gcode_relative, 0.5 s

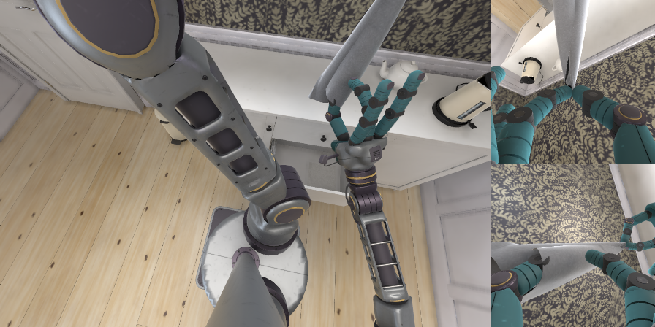R 162 509 1293, -43 73 53, 27 -46 85, 42, tips 0 -36 232, 37 164 206, 0 34 235, -37 164 206. L 173 615 1596, 30 40 -87, -80 60 0, 0, tips 0 13 232, 37 -124 232, 0 -14 236, -37 -124 232. Camera -39 59 1739, -7 36 -93, 98 19 0

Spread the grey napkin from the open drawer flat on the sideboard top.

T1 G91 G1 X0.0 Y0.0 Z0.0 A0.0 B0.0 C0.0 S42.0
T2 G91 G1 X10.0 Y15.5 Z-5.0 A0.0 B0.0 C0.0 S0.2
